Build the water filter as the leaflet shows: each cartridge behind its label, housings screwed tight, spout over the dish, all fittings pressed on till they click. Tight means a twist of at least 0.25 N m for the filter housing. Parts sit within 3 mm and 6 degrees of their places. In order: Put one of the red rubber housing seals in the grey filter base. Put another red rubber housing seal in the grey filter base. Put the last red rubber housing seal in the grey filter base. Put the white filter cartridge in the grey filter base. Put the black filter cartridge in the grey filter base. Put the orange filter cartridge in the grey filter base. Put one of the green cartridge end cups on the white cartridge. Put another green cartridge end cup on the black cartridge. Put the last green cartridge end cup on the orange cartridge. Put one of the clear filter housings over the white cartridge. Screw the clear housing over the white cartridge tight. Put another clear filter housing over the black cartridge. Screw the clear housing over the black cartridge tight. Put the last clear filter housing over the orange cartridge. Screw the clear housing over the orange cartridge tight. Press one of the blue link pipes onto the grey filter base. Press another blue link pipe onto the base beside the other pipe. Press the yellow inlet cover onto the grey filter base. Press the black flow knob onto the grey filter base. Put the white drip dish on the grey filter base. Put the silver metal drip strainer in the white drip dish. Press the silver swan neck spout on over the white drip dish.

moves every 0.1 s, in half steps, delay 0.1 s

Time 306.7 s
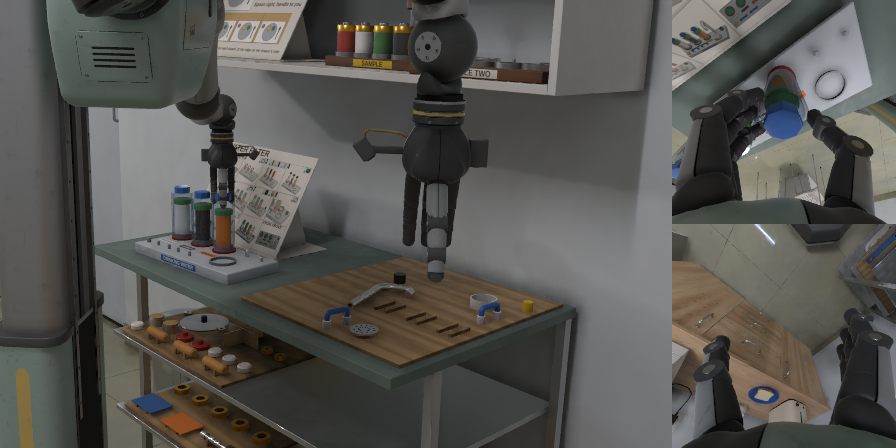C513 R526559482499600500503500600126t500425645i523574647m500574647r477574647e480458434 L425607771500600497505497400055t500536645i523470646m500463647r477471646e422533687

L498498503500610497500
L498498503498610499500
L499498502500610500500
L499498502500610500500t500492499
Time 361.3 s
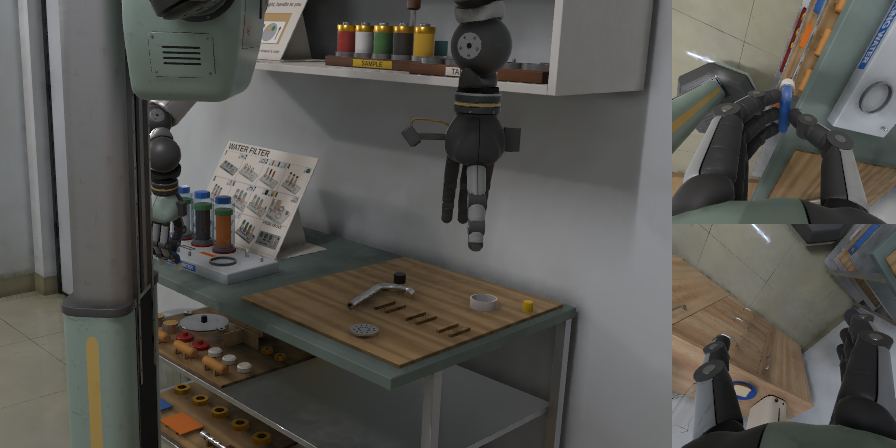C513 R542559515499600500504500600126t500425645i523574647m500574647r477574647e496458467 L403623700499598520548483586006t500513644i523489646m500489647r477489646e436504735

L498502499
hold
hold
hold
R498502499 L500504500
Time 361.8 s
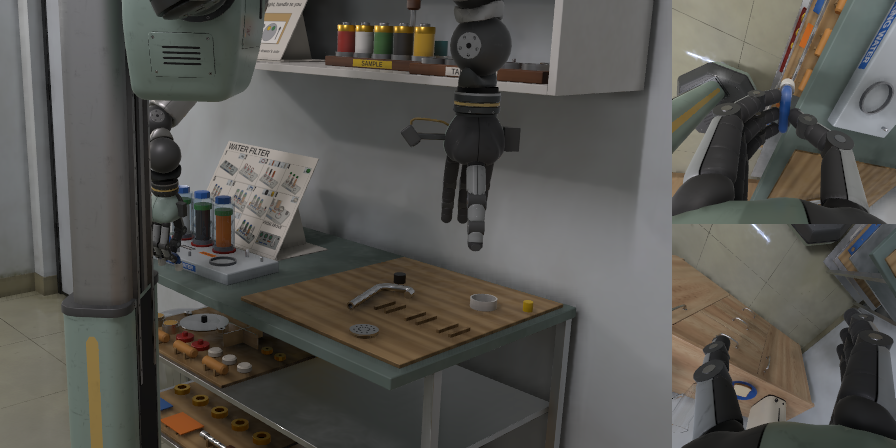C513 R542559515499600500504500600126t500425645i523574647m500574647r477574647e496458467 L403623700499598520548483586006t500513644i523489646m500489647r477489646e436504735

R498514499e500516500 L498516499e507518500
R497532500e500532500 L498532499e506534499
R496546499e502544501 L498544499e500542500
R498548499e502544501 L498546499e498544499
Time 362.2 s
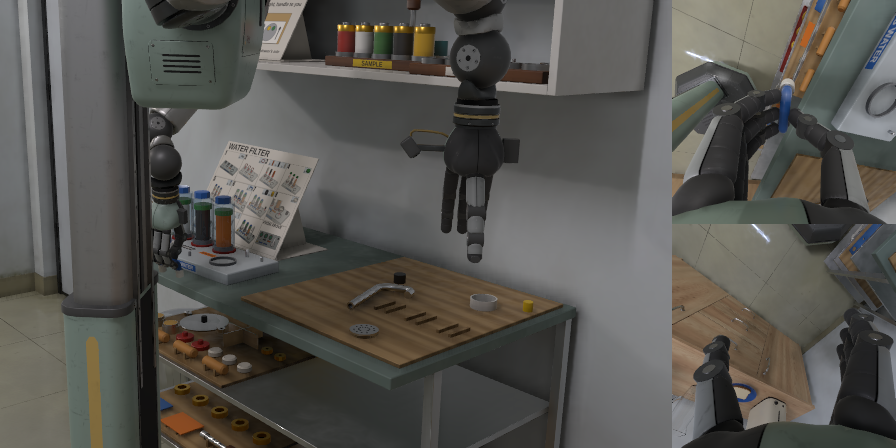C513 R542564515499600500504500600126t500425645i523574647m500574647r477574647e496461467 L404628700499598520547483586006t500513644i523489646m500489647r477489646e436508735

R498542499e500542500 L498544499e500542500
R498538499e500540500 L498540499e502540501
R497538500e500540500 L498540499t500482492i500511495m500512495r500511495e502540501
R498538499e500540500 L498538499e502538501
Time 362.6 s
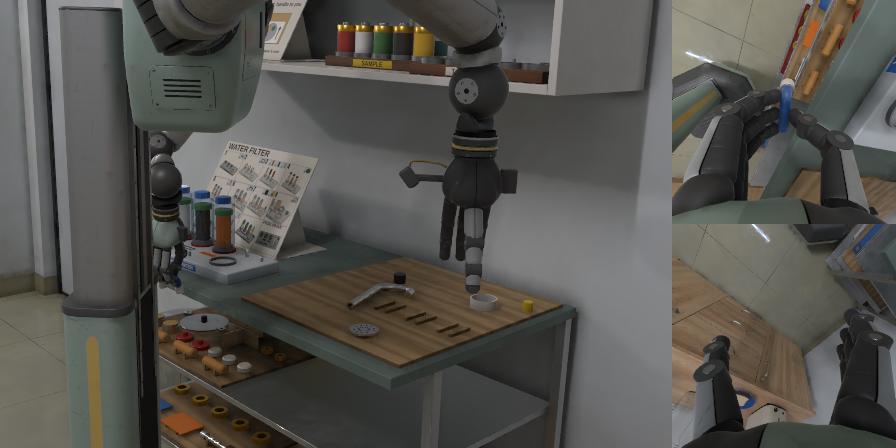C513 R542574515499600500504500600126t500425645i523574647m500574647r477574647e496471467 L404638700499598520548483586006t500513644i523489646m500489647r477489646e436518735

R498530499e498536499 L497532500e502534501
R497516498e496524499 L497516500e502522504
L498504499
hold
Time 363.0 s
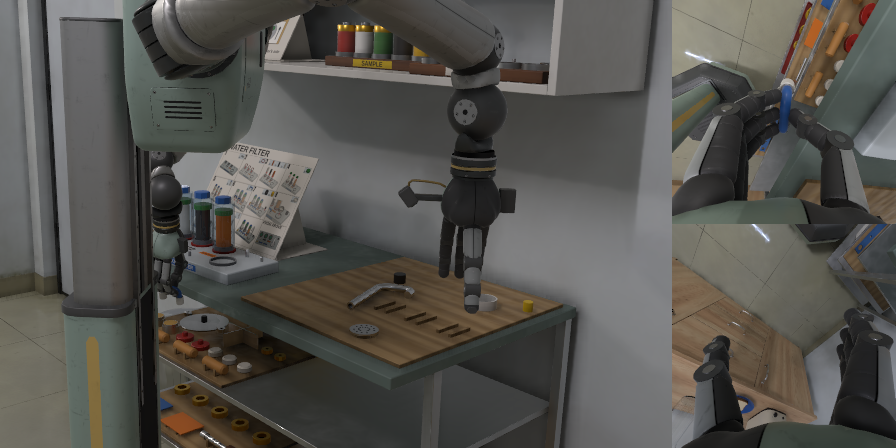C513 R542580515499600500504500600126t500425645i523574647m500574647r477574647e496478467 L404643700499598520548483586006t500513644i523489646m500489647r477489646e436525735

hold
hold
hold
B505496500
B515487500
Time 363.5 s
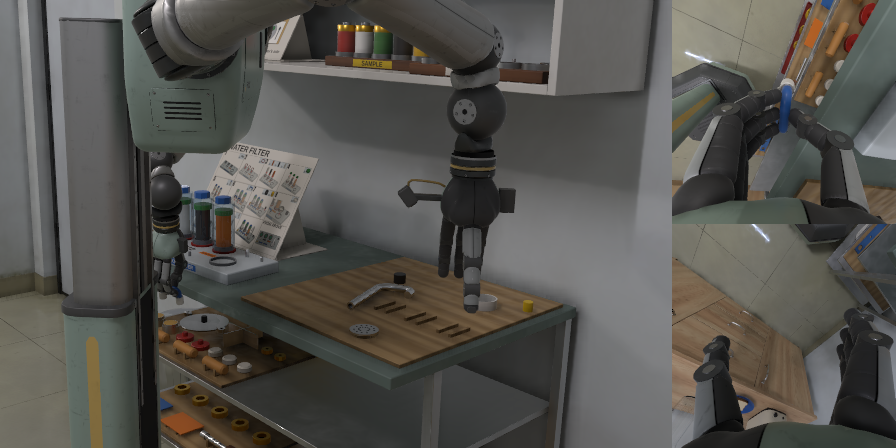C513 R542580515499600500504500600126t500425645i523574647m500574647r477574647e496478467 L404643700499598520548483586006t500513644i523489646m500489647r477489646e436525735

B526476500
B534469500
B535468500
B529475499
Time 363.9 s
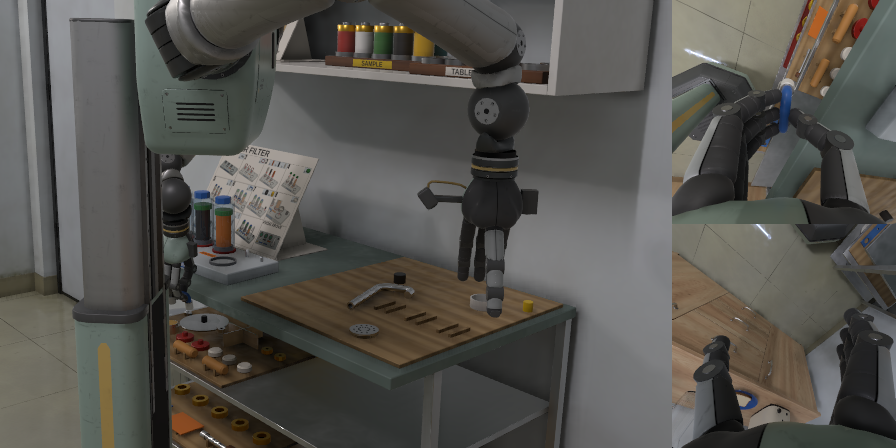C513 R551579507499600500504500600126t500425645i523574647m500574647r477574647e505478458 L412644692500598519547483586006t500513644i523489646m500489647r477489646e446525726

R495496506 B518485499
hold
hold
hold
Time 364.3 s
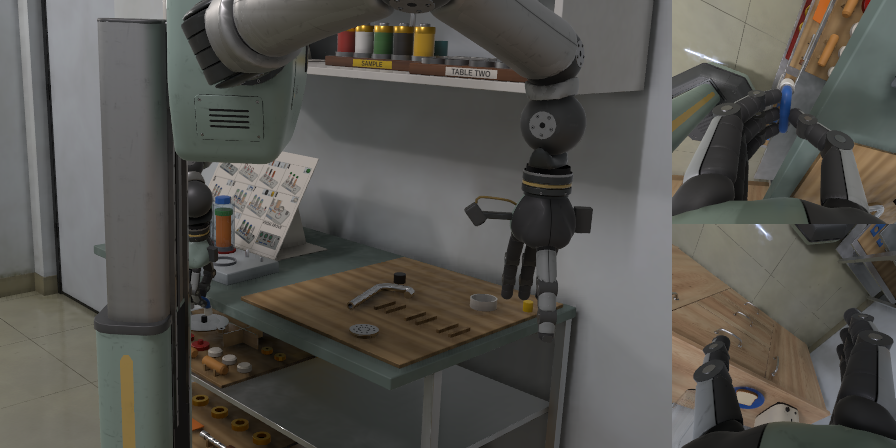C513 R561581497498600501504499600126t500425645i523574647m500574647r477574647e513478450 L423643682499598520548483586006t500513644i523489646m500489647r477489646e454525718

hold
hold
hold
hold
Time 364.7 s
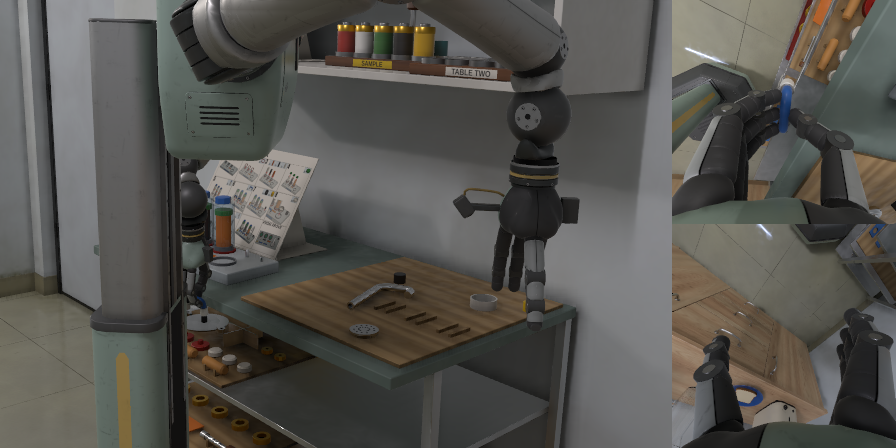C513 R559579499499600500504500600126t500425645i523574647m500574647r477574647e513478451 L421644684499598520548483586006t500513644i523489646m500489647r477489646e454525718

hold
hold
hold
L485490521498502496500
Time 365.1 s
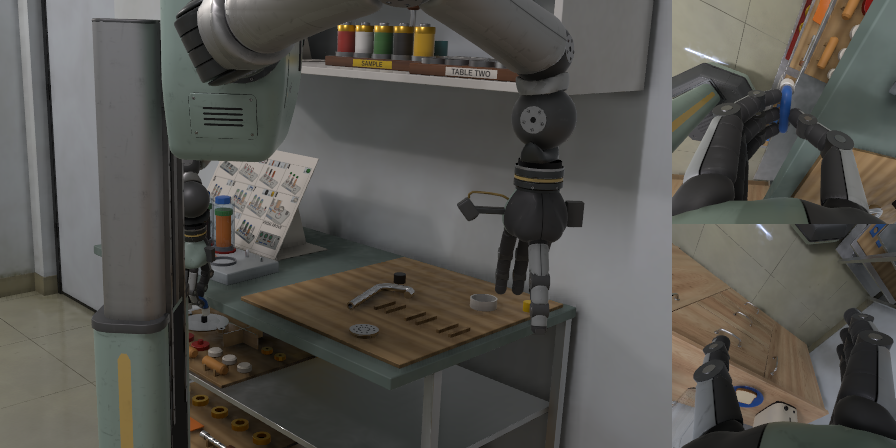C513 R560580498499600500504500600126t500425645i523574647m500574647r477574647e513478450 L421643683499598520548483586006t500513644i523489646m500489647r477489646e454525718

L468478544497504493500
L451468568494508491500
L445464584492510487500
L444464602492512487500
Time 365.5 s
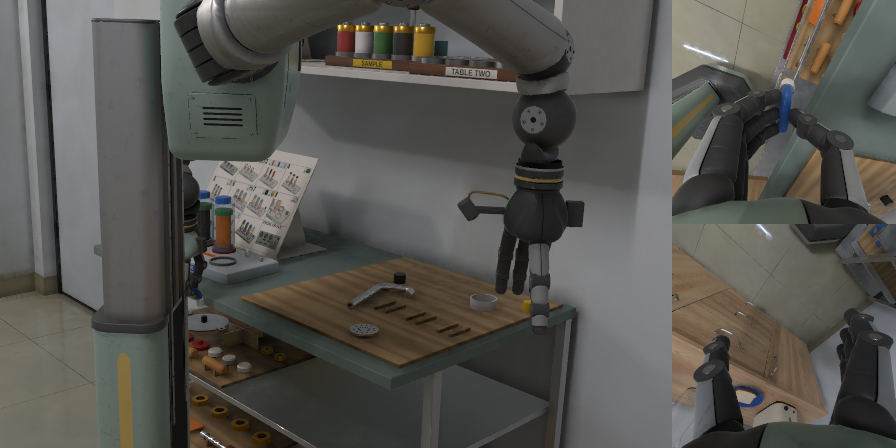C513 R560580498498600500504500600126t500425645i523574647m500574647r477574647e513478451 L416639692504598517550483585006t500513644i523489646m500489647r477489646e454521719

L451468610491512489500
L458472613491510491500
L466474616491510496500
L472474618490512500500
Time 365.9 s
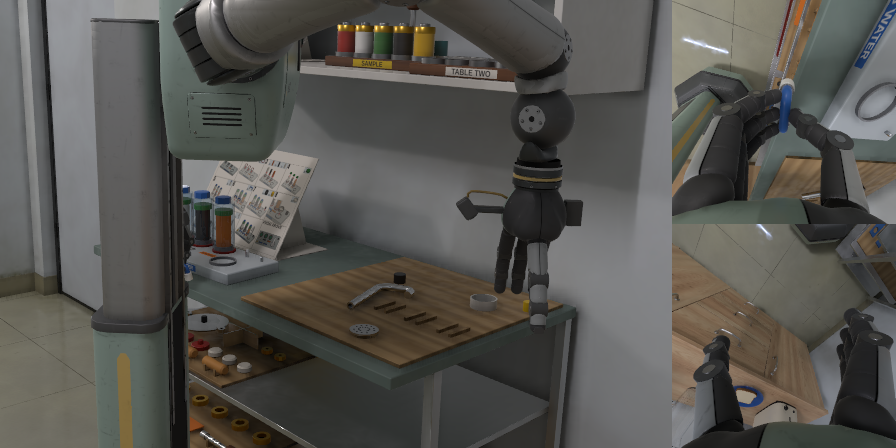C513 R559579498499600500504500600126t500425645i523574647m500574647r477574647e513478451 L406633713513599510555484582006t500513644i523489646m500489647r477489646e452517720

L475474620489512505500
L482478615491512509500
L487480614493512513500
L495486600495510514500
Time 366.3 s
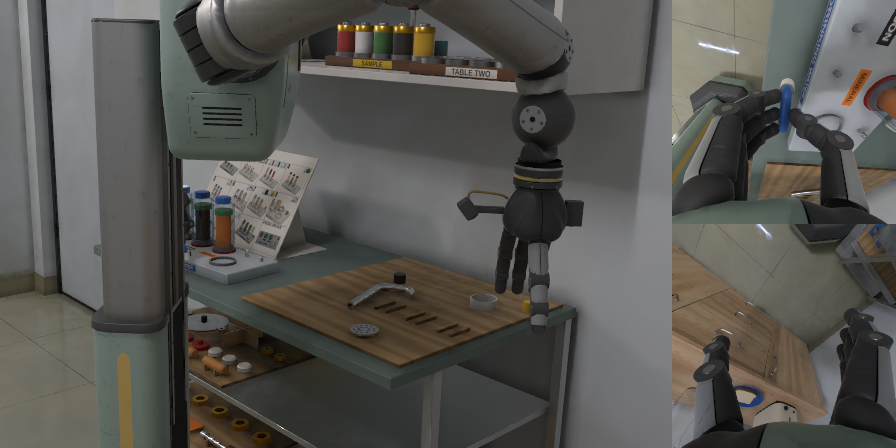C513 R559580498499600500504500600126t500425645i523574647m500574647r477574647e513478451 L401627741511599500563493577006t500513644i523489646m500489647r477489646e450516720

L499494580497508515500
L501504560499506514500
L502510541500506510500
L500506520501504506500
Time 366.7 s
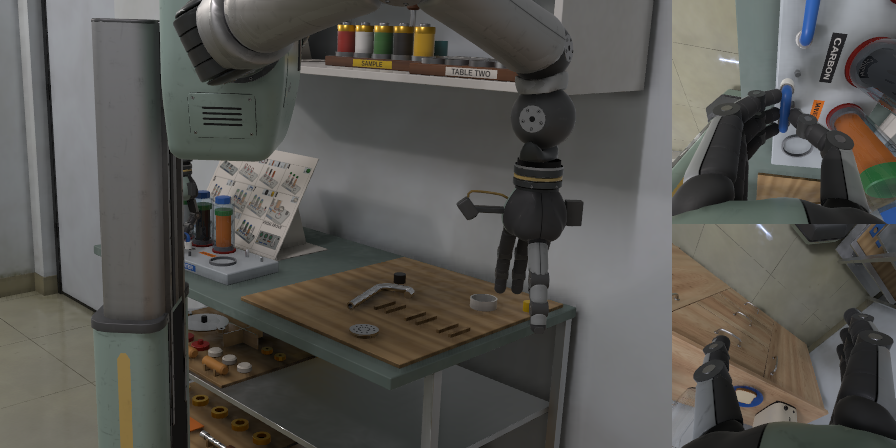C513 R559580499499600500504500600126t500425645i523574647m500574647r477574647e513478451 L400626759500600496568503573006t500513644i523489646m500489647r477489646e447518719

hold
L497498500
hold
hold
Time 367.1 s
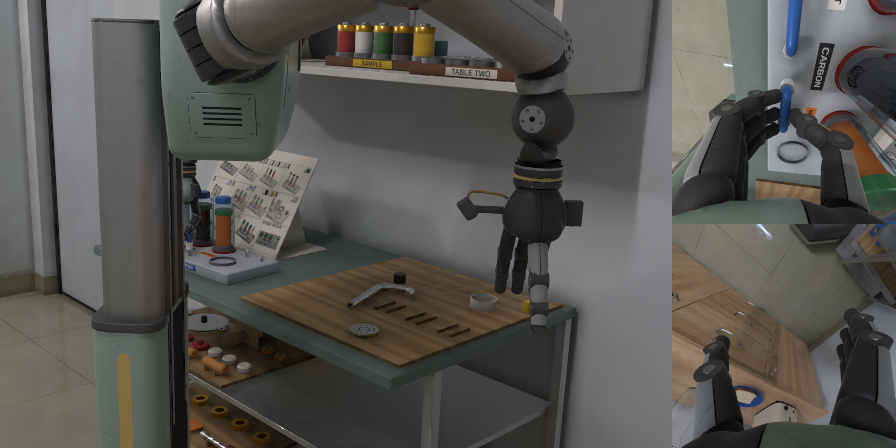C513 R559580498499600500504500600126t500425645i523574647m500574647r477574647e513478451 L400627762497600496569505572006t500513644i523489646m500489647r477489646e447519718

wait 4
L498494496
hold
L498496496
hold
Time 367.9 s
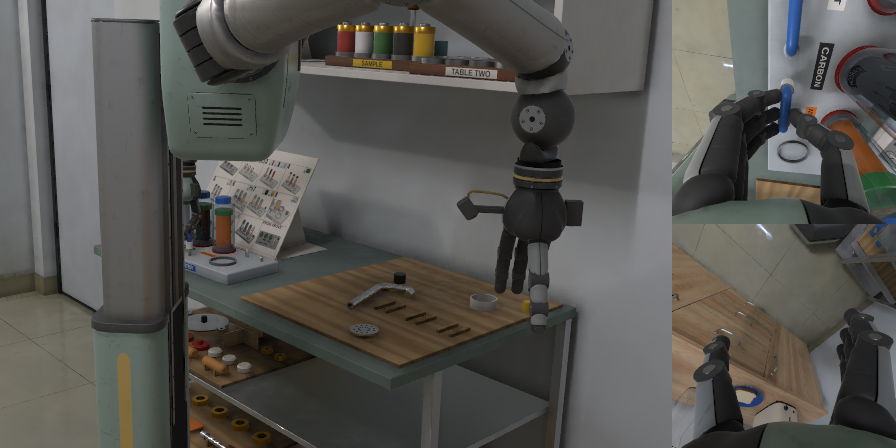C513 R559580498499600500504500600126t500425645i523574647m500574647r477574647e513478451 L400626762497600496569505572006t500513644i523489646m500489647r477489646e447518719

hold
L498498499
L498500499
L498502499
L498504499
L498506499
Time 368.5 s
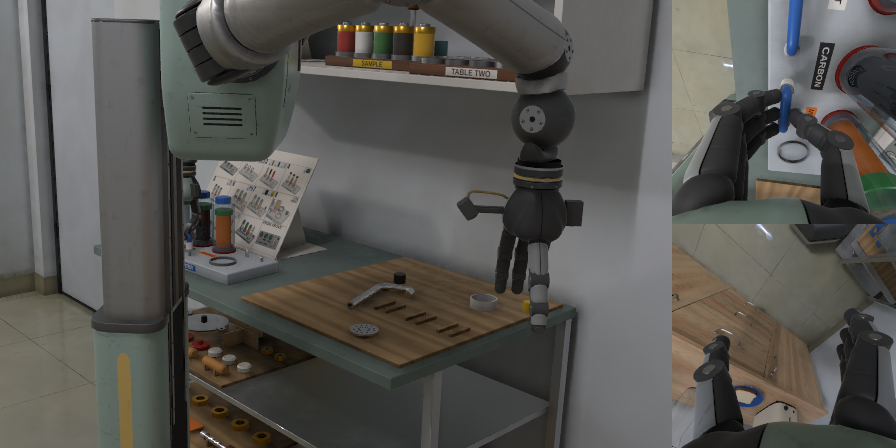C513 R559580498499600500504500600126t500425645i523574647m500574647r477574647e513478451 L400627762497600496569505572006t500513644i523489646m500489647r477489646e447519719

L498508499
L498510499
L497510498
L498508496
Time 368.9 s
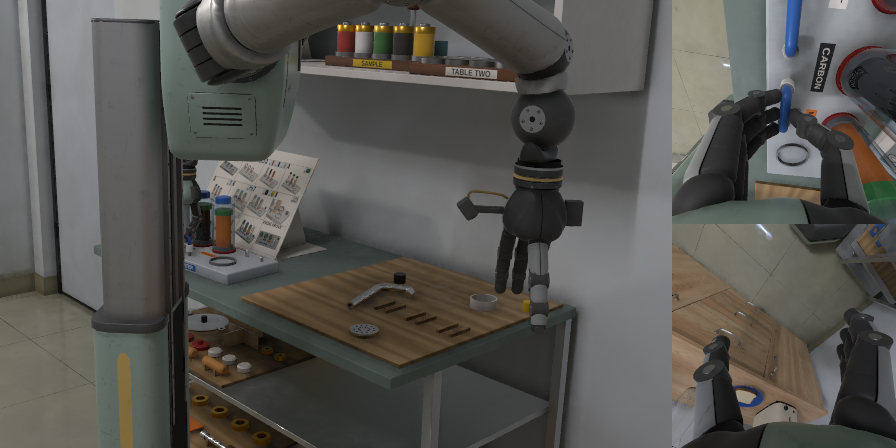C513 R559580498499600500504500600126t500425645i523574647m500574647r477574647e513478451 L401629762497600496569505572006t500513644i523489646m500489647r477489646e446520718

L498508499
L498508499
L498508499
L500508497
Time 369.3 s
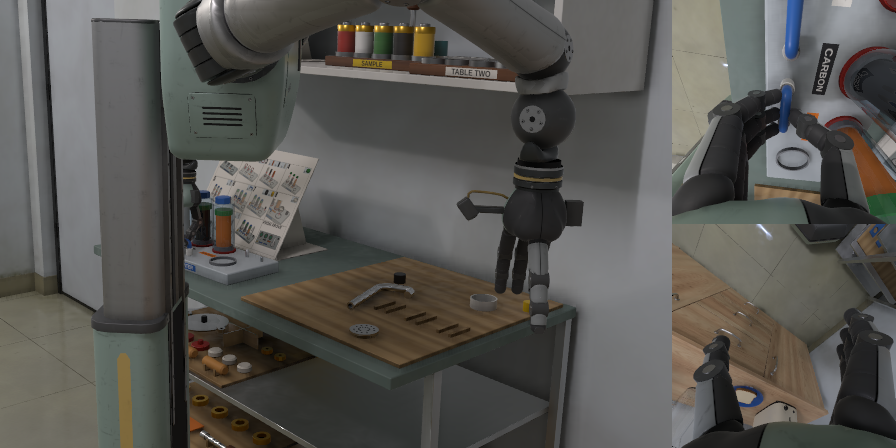C513 R559580498499600500504500600126t500425645i523574647m500574647r477574647e513478451 L400631762497600496569505572006t500513644i523489646m500489646r477489646e445521717

L500508497
hold
hold
L498500499
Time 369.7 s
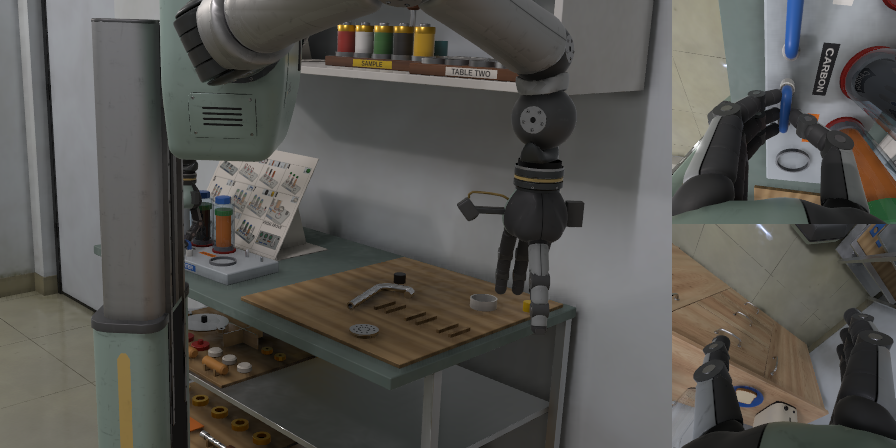C513 R560580498499600500504500600126t500425645i523574647m500574647r477574647e513478451 L401632762497600496569505572006t500513644i523489646m500489646r477489646e444522717

hold
L498502499500500500500
hold
hold
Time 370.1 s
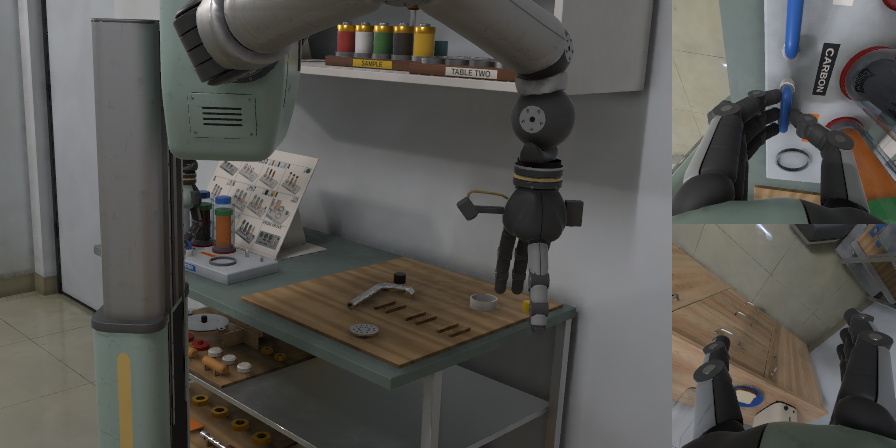C513 R559580498499600500504500600126t500425645i523574647m500574647r477574647e513478451 L401632762497600496569505572006t500513644i523489646m500489646r477489646e445522717

hold
Lt500490496i500506498m500507497r500506498
Lt500499500i500501500m500501500r500501500
Lt500501500i500499500m500499500r500499500
hold
Lt500501500i500499500m500499500r500499500
Li500499500m500499500r500499500
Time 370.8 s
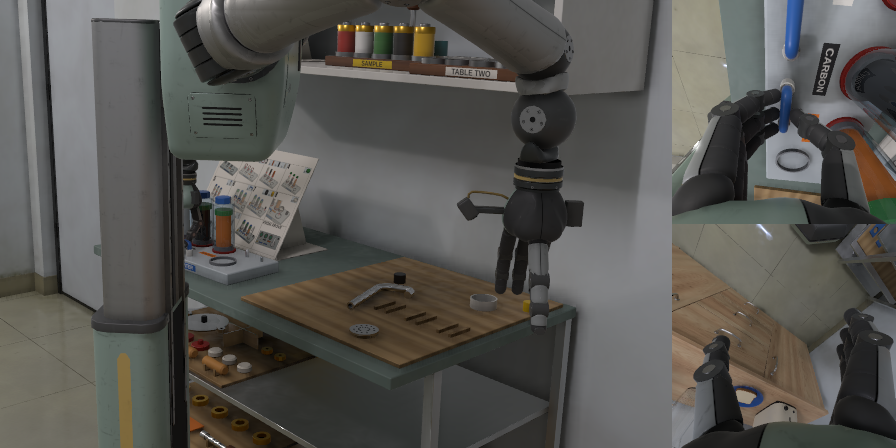C513 R559580498499600500504500600126t500425645i523574647m500574647r477574647e513478451 L401632762497600496569505572010t500515645i523488646m500488647r477488646e445522717

Lt500504500i500495500m500495500r500495500
L500498497t500509500i500491500m500490500r500491500
Lt500511500i500490500m500489500r500490500
Lt500508500m500492500
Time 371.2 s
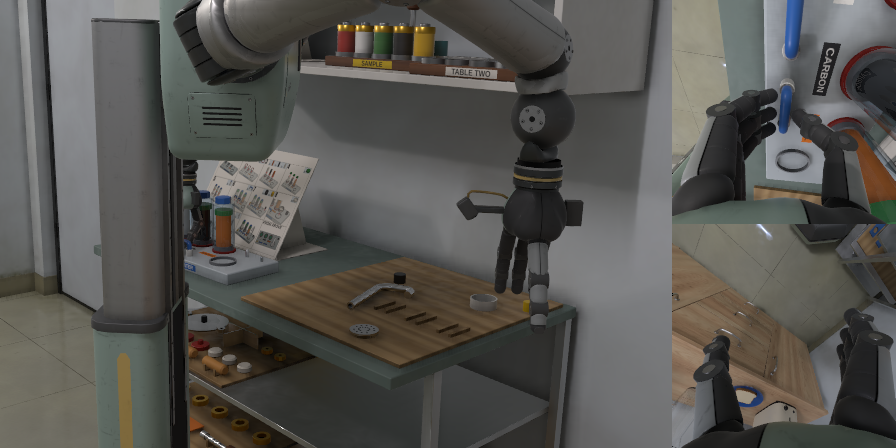C513 R559580498499600500504500600126t500425645i523574647m500574647r477574647e513478451 L401632762497600496569505572017t500518645i523484646m500484647r477484646e445522717

L497498498t500504500
hold
hold
hold
L500476497t500503500i500496500m500497500r500496500
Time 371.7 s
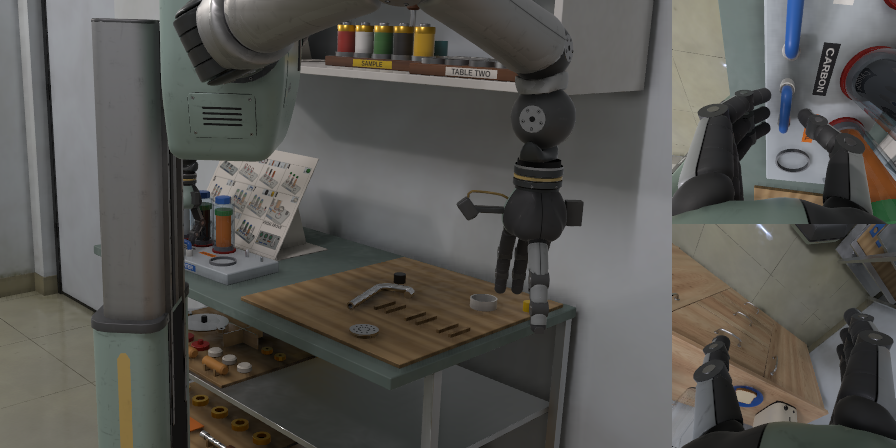C513 R559580498499600500504500600126t500425645i523574647m500574647r477574647e513478451 L401632762497600496569505572032t500526645i523477646m500476647r477477646e445522717

L498454496502498497500t500504500i500495500m500496500
L501450488508490489500r500496500
L505460476518480478500
L517474466528470468500
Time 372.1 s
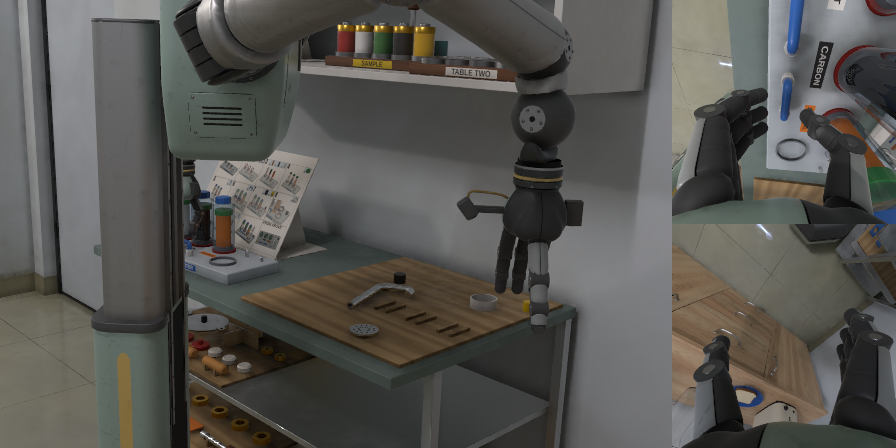C513 R560580499499600500504500600126t500425645i523574647m500574647r477574647e513478451 L401625761501600499567500574038t500529645i523473646m500473647r477473646e448517719

L530486458538464461500
L547498452545460461500
L564508452550456465500
L583512453553454471500
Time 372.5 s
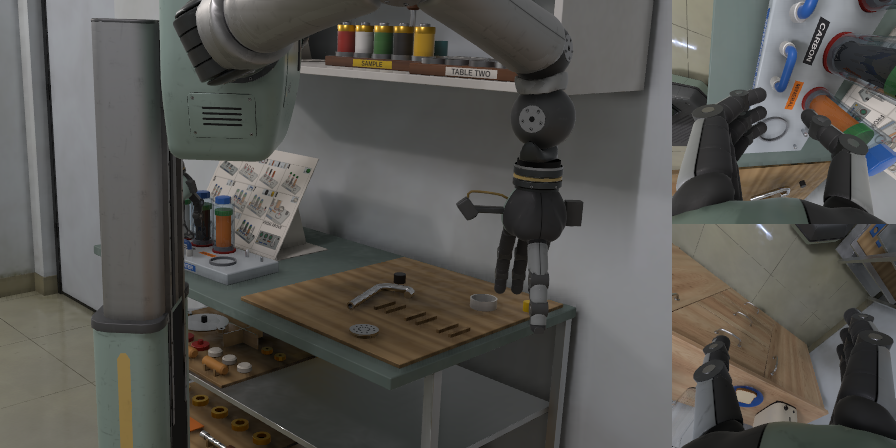C513 R559580498499600500504500600126t500425645i523574647m500574647r477574647e513478451 L408621754523593528542464584040t500530645i523472646m500472647r477472646e450514720

L595512453551452480500
L613514453548448488500
L619514458541448495500
L610510463530456499500
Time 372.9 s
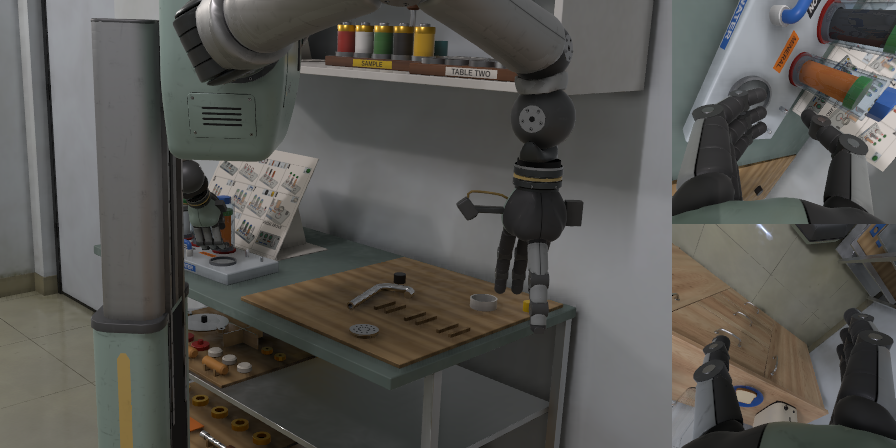C513 R559580498499600500504500600126t500425645i523574647m500574647r477574647e513478451 L429624745518570569504430571040t500530645i523472646m500472647r477472646e454516721

L595508470520468502500
L589508473516474502500
L599504472517476500500e513510499
L601500472517480500500
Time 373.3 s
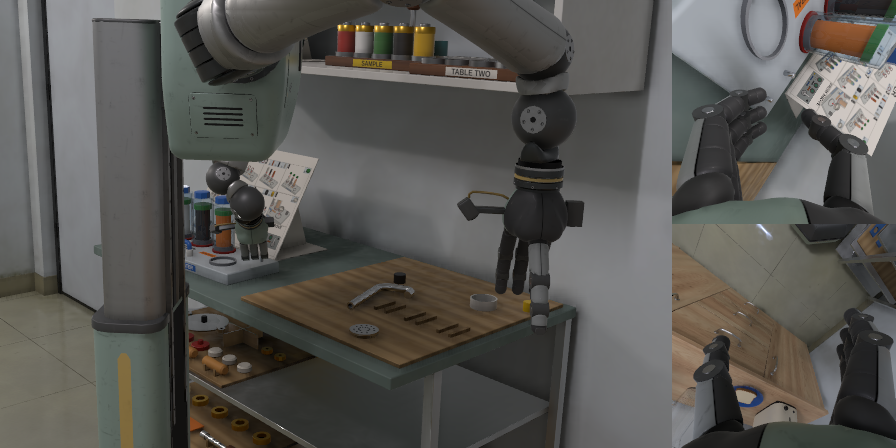C513 R560580498499600500504500600126t500425645i523574647m500574647r477574647e513478451 L451626738497557582487418556040t500530645i523472646m500472647r477472646e460518721

L587496474514486501500
L565496478508490499500
L533496489
L508498496
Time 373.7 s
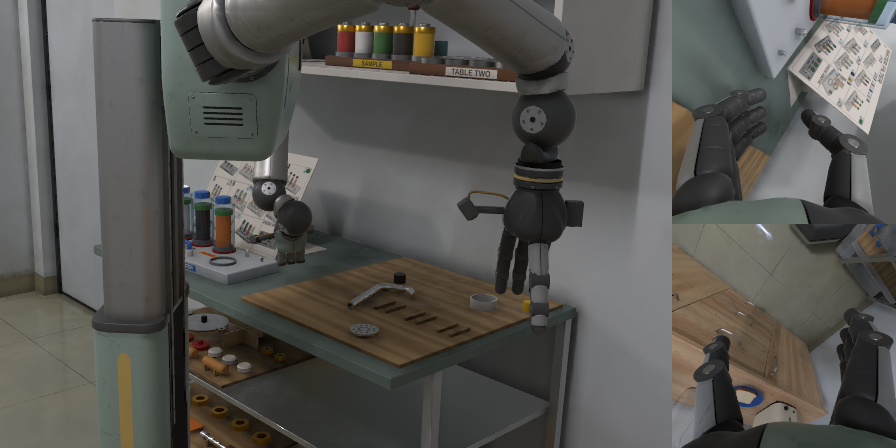C513 R560580498499600500504500600126t500425645i523574647m500574647r477574647e513478451 L470625733486548587480413545040t500530645i523472646m500472647r477472646e462523720

hold
hold
hold
L498500499502500501500
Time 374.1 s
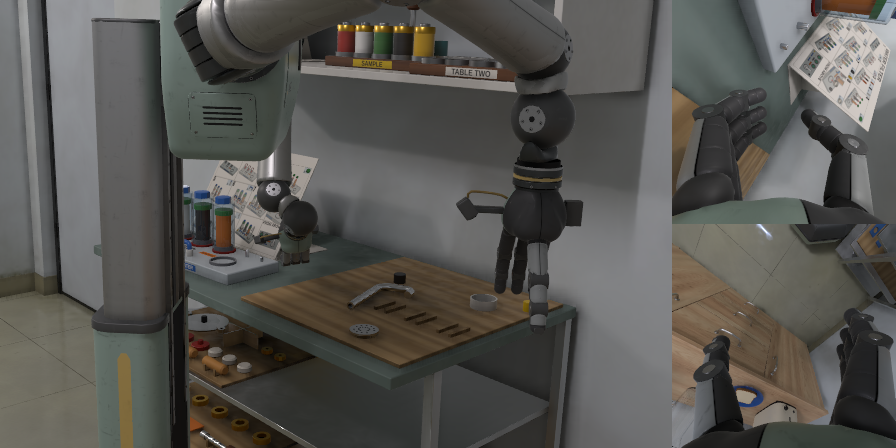C513 R559580498499600500504500600126t500425645i523574647m500574647r477574647e513478451 L471625732486548587480413545040t500530645i523472646m500472647r477472646e462523719

L497500500
hold
hold
hold
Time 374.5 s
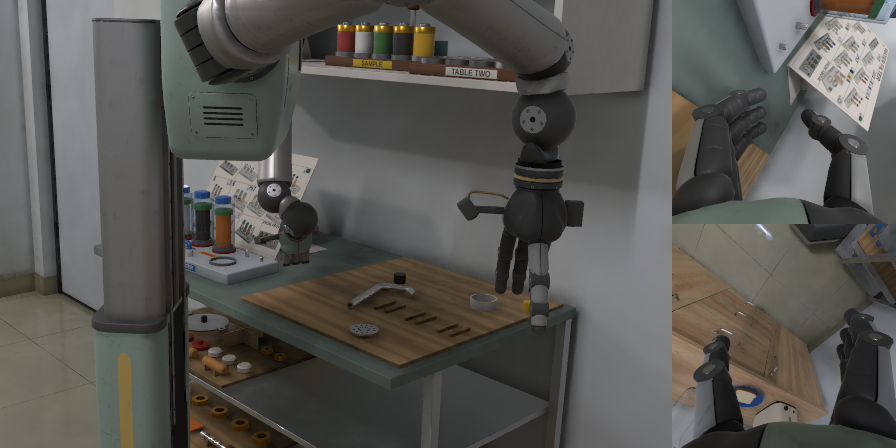C513 R559580498499600500504500600126t500425645i523574647m500574647r477574647e513478451 L471625732486547587481412544040t500530645i523472646m500472647r477472646e462524719

B503496500
B512487500
B523475501
B530467501
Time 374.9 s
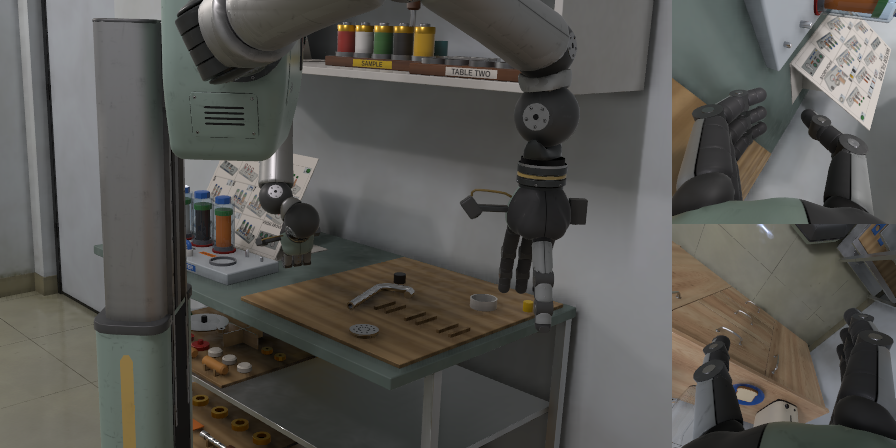C513 R562579496499600500504500600126t500425645i523574647m500574647r477574647e515478448 L473626730486548587480413545040t500530645i523472646m500472647r477472646e464524717

B533464501
B529468500
B521477500
B509490500
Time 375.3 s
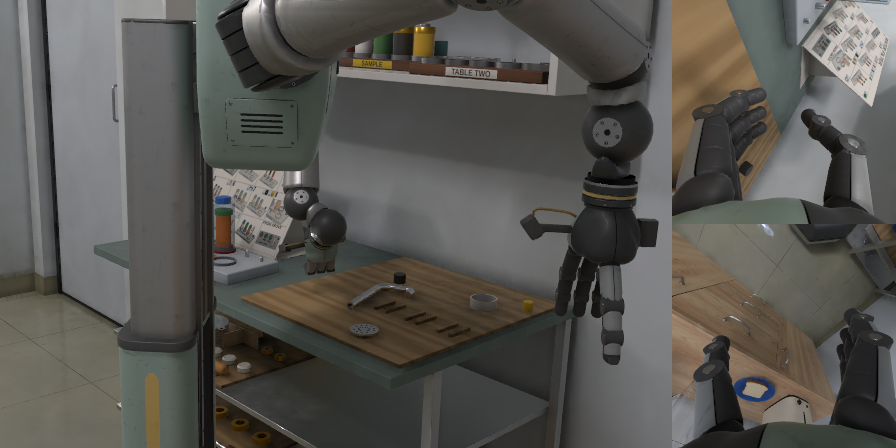C513 R575581480498600501504499600126t500425645i523574647m500574647r477574647e528478433 L486625714486547587481412544040t500530645i523472646m500472647r477472646e477524702

hold
hold
hold
hold
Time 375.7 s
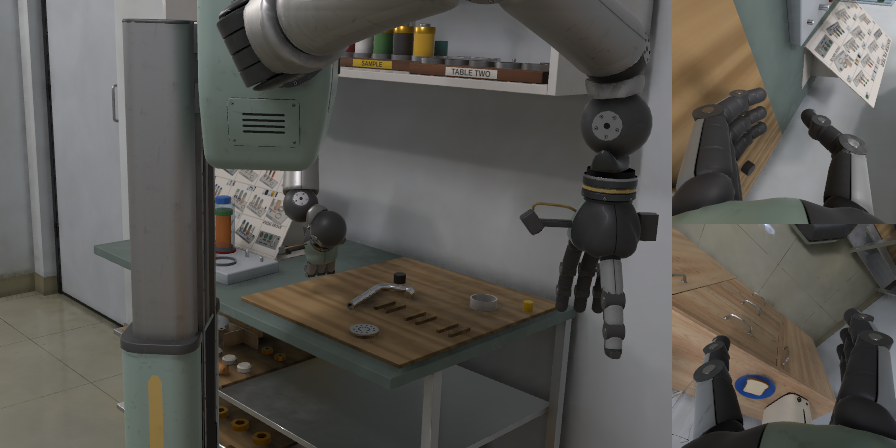C513 R575579480499600500503500600126t500425645i523574647m500574647r477574647e530478431 L486626713486547587480413544040t500530645i523472646m500472647r477472646e478524699

hold
hold
hold
hold
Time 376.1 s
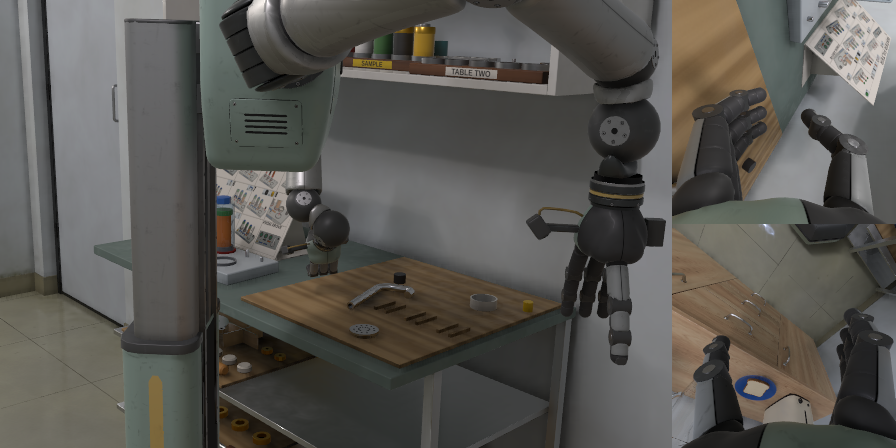C513 R577580478498600500504500600126t500425645i523574647m500574647r477574647e530478431 L488625712486547587480412544040t500530645i523472646m500472647r477472646e479524700

hold
L527494490498494489500
L562488478498488476500
L592484468499484464500
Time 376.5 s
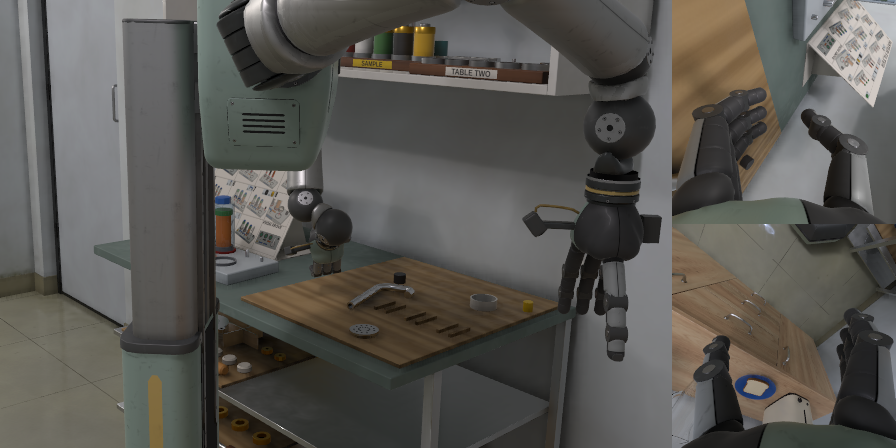C513 R576579479499600500504500600126t500425645i523574647m500574647r477574647e530478431 L491625711486549586474414544040t500530645i523472646m500472647r477472646e479524700

L611482462500478456500
L621484459499474450500
L625488460499470447500
L625490464498466444500
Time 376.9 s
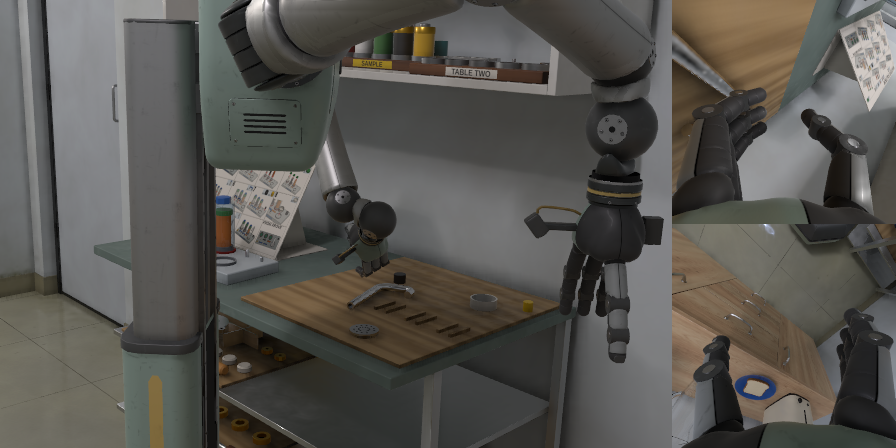C513 R576580479499600500504500600126t500425645i523574647m500574647r477574647e530478431 L517622703489554584439430537040t500530645i523472646m500472647r477472646e482528698

L625494467497460443500
L624498469492456443500
L619502472489452443500
L611502476487450443500e541570450
